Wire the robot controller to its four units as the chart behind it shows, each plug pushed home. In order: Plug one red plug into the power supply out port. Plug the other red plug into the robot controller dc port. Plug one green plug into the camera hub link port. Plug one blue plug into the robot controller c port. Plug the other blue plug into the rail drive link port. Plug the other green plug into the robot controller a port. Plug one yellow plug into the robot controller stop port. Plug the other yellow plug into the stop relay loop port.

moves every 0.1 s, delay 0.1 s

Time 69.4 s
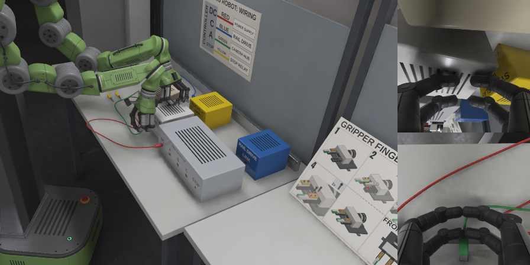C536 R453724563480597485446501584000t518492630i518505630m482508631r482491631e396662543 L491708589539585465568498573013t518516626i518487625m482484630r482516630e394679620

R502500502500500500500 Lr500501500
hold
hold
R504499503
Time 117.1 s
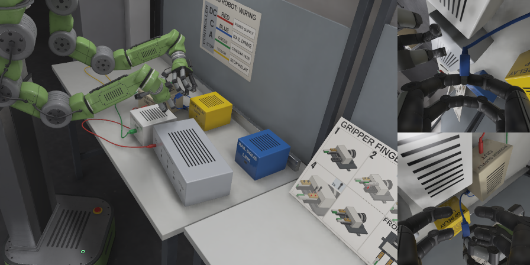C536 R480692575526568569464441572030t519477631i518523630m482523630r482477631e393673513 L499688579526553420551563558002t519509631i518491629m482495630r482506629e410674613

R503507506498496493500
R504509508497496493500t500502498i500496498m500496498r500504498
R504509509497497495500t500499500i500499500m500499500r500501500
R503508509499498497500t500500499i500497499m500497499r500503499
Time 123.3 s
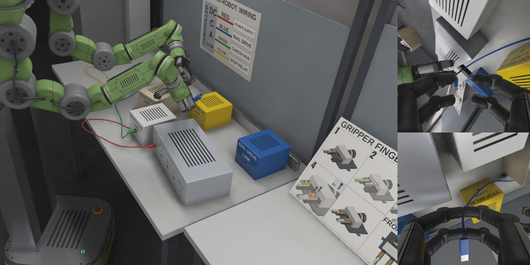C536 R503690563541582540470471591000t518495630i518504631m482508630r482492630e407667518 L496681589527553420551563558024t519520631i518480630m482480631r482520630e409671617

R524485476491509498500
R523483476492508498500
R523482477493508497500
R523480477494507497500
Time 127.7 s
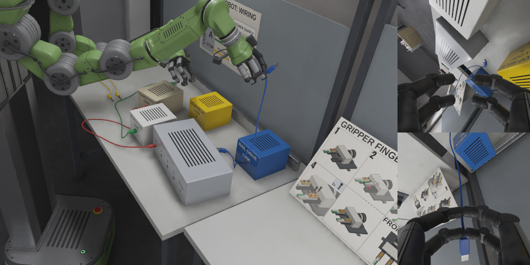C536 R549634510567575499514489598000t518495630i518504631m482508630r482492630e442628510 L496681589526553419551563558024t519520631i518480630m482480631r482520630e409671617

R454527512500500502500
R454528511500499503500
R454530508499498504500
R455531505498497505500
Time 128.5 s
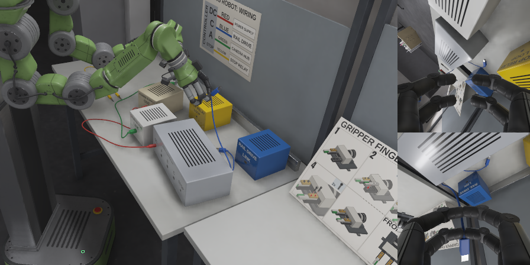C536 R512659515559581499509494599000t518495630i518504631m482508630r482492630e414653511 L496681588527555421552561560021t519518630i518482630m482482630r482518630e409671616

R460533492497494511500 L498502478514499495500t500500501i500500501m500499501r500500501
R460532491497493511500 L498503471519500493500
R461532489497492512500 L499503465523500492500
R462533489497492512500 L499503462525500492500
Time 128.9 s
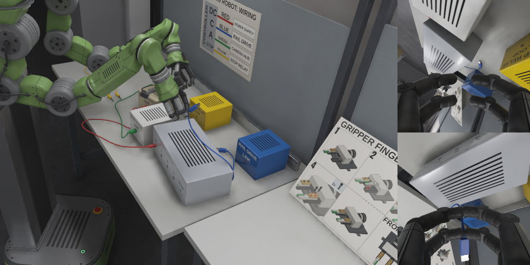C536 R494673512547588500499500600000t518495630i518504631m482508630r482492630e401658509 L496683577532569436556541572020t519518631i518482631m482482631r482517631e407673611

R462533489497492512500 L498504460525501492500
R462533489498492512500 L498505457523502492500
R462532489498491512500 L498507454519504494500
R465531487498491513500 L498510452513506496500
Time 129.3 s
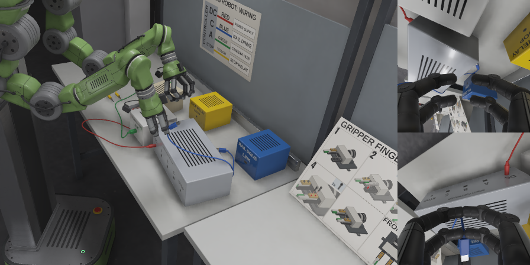C536 R478687507531595501487503599000t518495630i518504631m482508630r482492630e390662508 L496686560540584463561506579020t519518631i518482631m482482631r482518631e407673601

R471529484499490516500e499509497 L498512450508508498500e504499488
R484522478501490520500 L499515450503510499500e508498481
R499513473502490523500 L499516452499510500500e510501483
R510506472502490523500 L499515459497509501500e509502487
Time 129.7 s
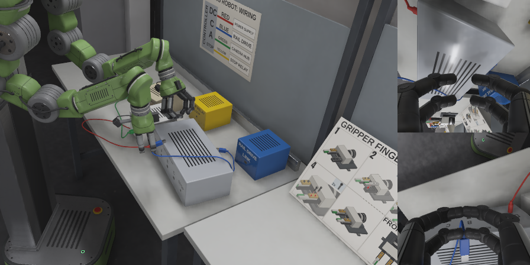C536 R467699498506600504472498596000t518495630i518504631m482508630r482492630e390663506 L496692537538586467571496571020t519518631i518482631m482482631r482518631e410672591

R516503473502492521500 L499513466496508501500
R514510479502494517500 L499516477497506500500
R509522486502496511500 L498521488498503500500
R504532493501498506500e518509494 L498520496
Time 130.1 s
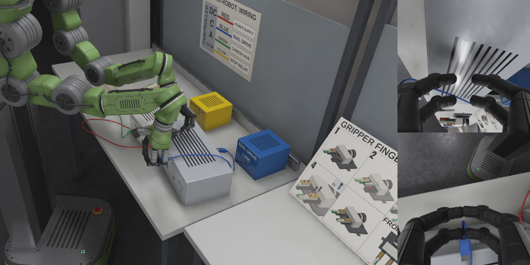C536 R473703488476597507464484592000t518495630i518504631m482508630r482492630e411650500 L496700524533586460578499563020t519518631i518482631m482482631r482518631e413673586

R500537499e506515499 L498516500e499504501
R498536501e500518501 L498514501e498501502
R499531501e499517501 L497514501e496503502
R500525501e499509501 L496518501e497507502
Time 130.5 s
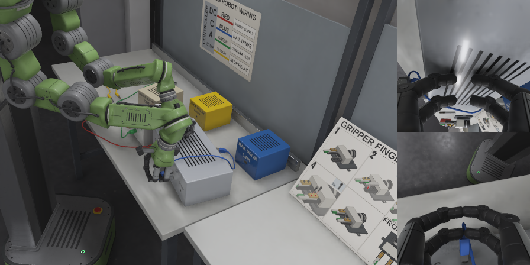C536 R474718486472596508463482591000t518495630i518504631m482508630r482492630e416655498 L496705522534585459578499563019t518518630i518483630m482482631r482518631e412675587

R500517501 L495521501
R500509501e498510501 L495522502i500498503e495505503
Lt500502502i500497503
Lt500499501i500500501m500504498r500497498
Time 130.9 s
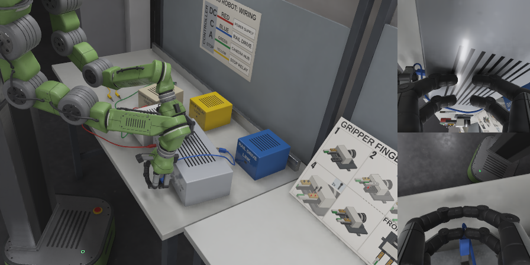C536 R474724487472596507463482591000t518495630i518504631m482508630r482492630e416659499 L495705522534584459578499563019t518519628i518484628m482482631r482518631e412675587

Lt500497501i500503501m500507497r500494497
Lt500496501i500504501m500507497r500493497
L496520503
Li500503502m500501500r500499500
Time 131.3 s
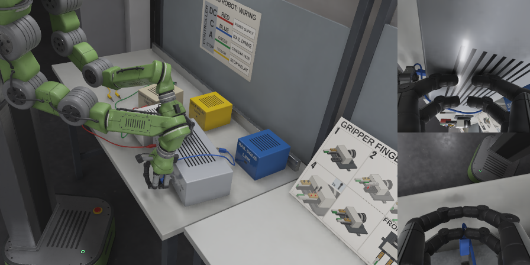C536 R474724487473596507463483591000t518495630i518504631m482508630r482492630e416659499 L495705522534585459578499563016t518517627i518485626m482488628r482512628e412675586

R501500501 Lt500499503i500501503m500498501r500502501
Li500500503m500497501r500503501
R501500501 Lt500500503i500499503m500496501r500504501
Lm500497501r500503501
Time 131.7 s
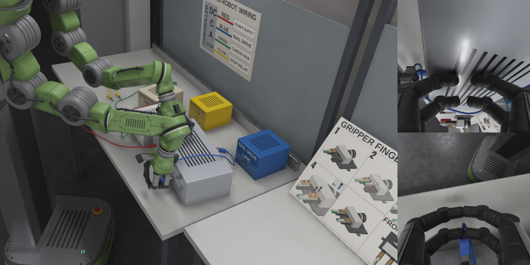C536 R474724487473596507463483591000t518495630i518504631m482508630r482492630e416659499 L495705522534585459578499563015t518516627i518486626m482487629r482513629e412675586

L497520504500501501500i500498504r500503501
R501498501499499501500 Lt500501503m500498501
R502494501499499502500 Li500498504
R503492501499499502500
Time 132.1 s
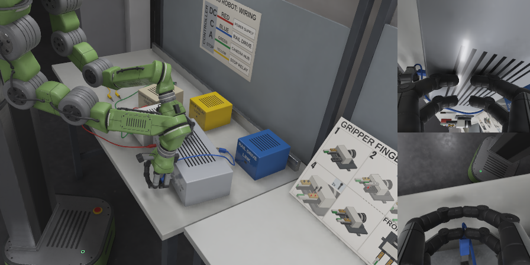C536 R474723487471596506463483591000t518495630i518504631m482508630r482492630e417658499 L495705522534585459578499563015t518516627i518485626m482484630r482516630e412675586

R502495501499500501500 Li500497504
R501500501
R502502501 Lt500502504r500501501
R503503501 Li500498504
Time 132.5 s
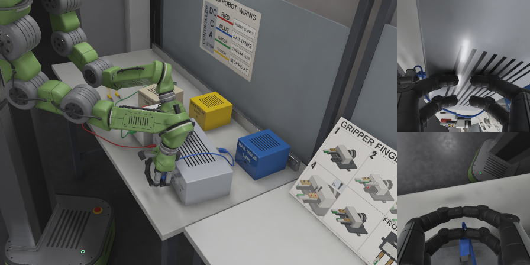C536 R475722487470595505463483591000t518495630i518504631m482508630r482492630e418658499 L495705522534585459578499563015t518516627i518485626m482483630r482516630e412675586

R503503502 Lt500501504
R503502502
R502502502 Lr500500499
R503502501
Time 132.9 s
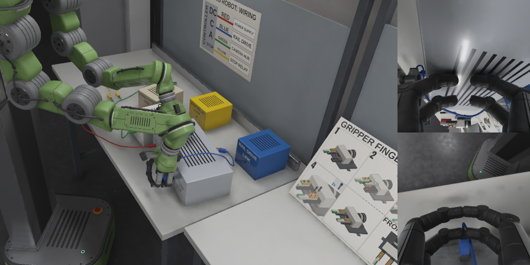C536 R476723488470595505463483591000t518495630i518504631m482508630r482492630e419658499 L495705522534585459578499563015t518516627i518485626m482483630r482517631e412675586

R504501501
R504500501 Lr500499500
R504500502 Lt500501503i500499504m500501500
hold
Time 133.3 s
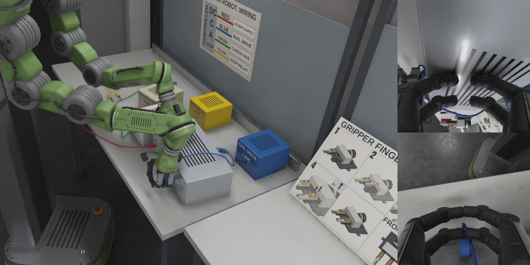C536 R476724488470595505463483591000t518495630i518504631m482508630r482492630e420658499 L495705522534585459578499563015t518516627i518485626m482483630r482517630e412675586

R502500501
hold
R502500501 Lt500501503i500498504m500499500r500501500
R505499503
R508499504
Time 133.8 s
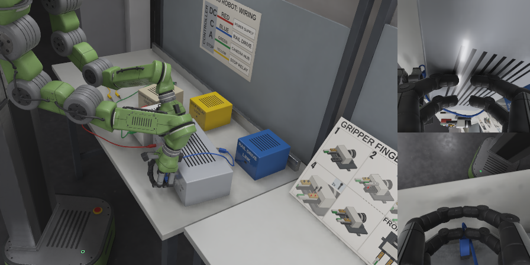C536 R477724488470595505463483591000t518495630i518504631m482508630r482492630e420658499 L495705522534585459578499562015t518516627i518485626m482484630r482516630e412675586

R510499505
R511498505
Lr500499500
Lm500501500
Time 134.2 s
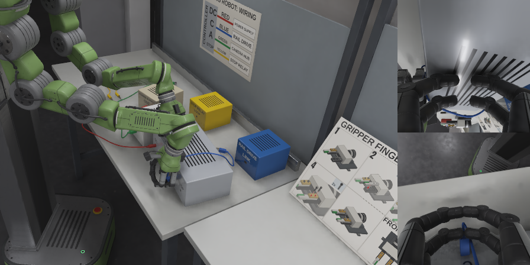C536 R478724489470595505463483591000t518495630i518504631m482508630r482492630e423657499 L495705522534585459578499562015t518517627i518486626m482483630r482517630e412675586

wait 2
R503499502
R500500501 Lm500499500
R499501500 L497520504r500501500
R498501500
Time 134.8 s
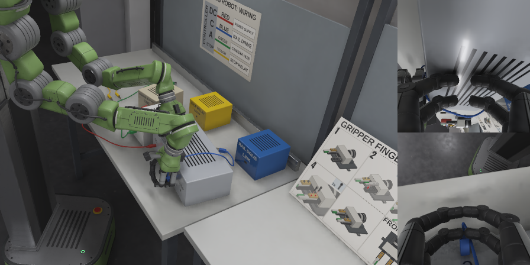C536 R478724489470595505463483591000t518495630i518504631m482508630r482492630e422657499 L495705522534585459578499562015t518516627i518486626m482484630r482516630e412675586

hold
hold
R500500500 Lm500501500r500499500
Ri500475480m500477483
R500501501t501510492i500483486m500483488r500517488 Li500499503
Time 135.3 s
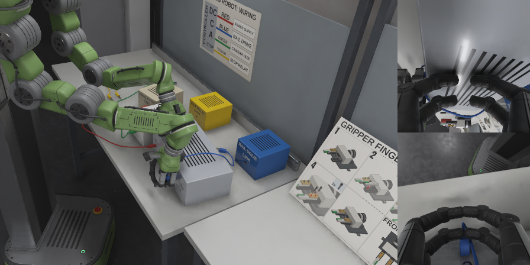C536 R478724489470595505463483591000t518495630i518504631m482508630r482492630e422658499 L495705522534585459578499562015t518516627i518485626m482484630r482517630e412675586

Rt501498498i500499495m500497496r500503496
Rt500490500i500511499m500507500r500493500
R500500500t500489501i500512500m500509501r500491501 Li500498504m500499500r500501500
Rm500510502r500490502
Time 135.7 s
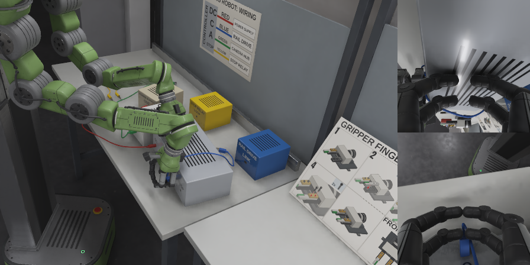C536 R478724489470595505463483591004t519489630i518509629m482510629r482489629e422658499 L495705522534585459578499562015t518516627i518485626m482484630r482516630e412675586

Rm500505501r500495501
Rt500499500m500501500r500499500
Lm500501500r500499500
Li500499504
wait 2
R501496501 L497515504i500498504
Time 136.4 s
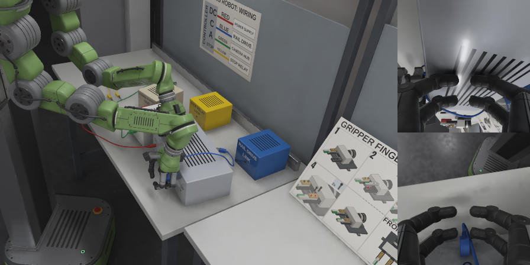C536 R478724488470595505463483591017t519483631i518516631m482517631r482483631e422657499 L495705522534585459578499562015t518516627i518485626m482484630r482516630e412675586

R501490500t500499500i500502500m500501500r500499500 L497508504m500499500r500501500
R502484499499500497500 L497497504499499501500t500502503i500496503m500498500r500502500
R503479499498500493500 L496487503499497501500t500505503i500494503m500495501r500505501
R506477497497500486500 L496484503496491503500t500507502i500493502m500494501r500506501
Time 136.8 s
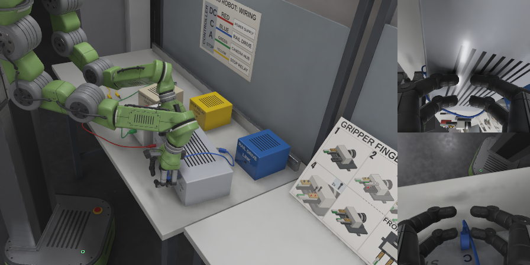C536 R479720488472596505462484591019t519483631i518518631m482517631r482483631e421656499 L495705522533586460578500563015t518516629i518485629m482484630r482517630e412674586

R510476495496500479500 L495488504494484506500i500494501
R513474493495500475500 L495493504492476509500m500497500r500503500
R515473492494500473500 L495494504491469512500i500498500
R516474492494500473500 L496494504489466513500m500499500r500501500
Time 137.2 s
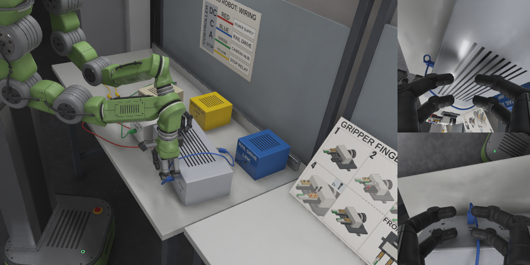C536 R485710486501600499460501592020t519482631i518518631m482518631r482482631e409660501 L493700523535585461560512579029t518523631i518478630m482478631r482522631e410673587

R516475492495500474500 L497493504488465513500
R514479493496500478500 L497494504488464513500
R510483496496500483500 L498493504488463512500
R507488497497500488500 L499493504487463511500
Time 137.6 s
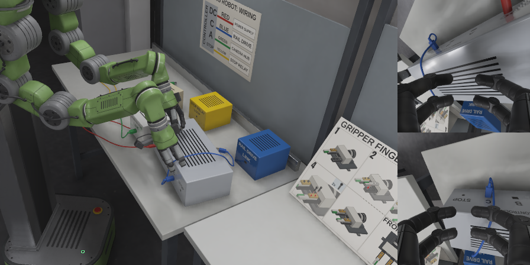C536 R493699482538592492465522591020t519482631i518518631m482518631r482482631e398667503 L492697525537586465508535594030t518523631i518477630m482477631r482523631e409671587

R503493499498500493500 L500493504487464511500
R501497500 L501493504486464512500
R500500500500500499500 L502494505486464511500
L502495507485464511500
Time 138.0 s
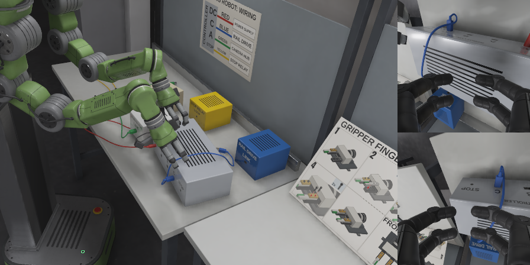C536 R495695481549587490468529590020t519482631i518518631m482518631r482482631e395669503 L492694526540586470452548573030t518523631i518477630m482477631r482523631e408668586

L502495507484464511500
L503495507484463510500
L503495508484463510500
R499499501 L503497510484464510500
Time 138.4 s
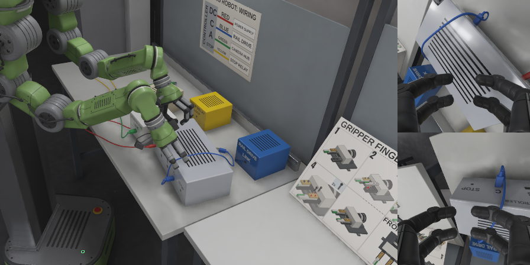C536 R496695481549587490468529590020t519482631i518518631m482518631r482482631e395670503 L494692529543586472416549523030t518523631i518477630m482477631r482523631e408666587

L504497511483464510500
L504497511483464510500
L503498512483465510500
L503499513483465510500
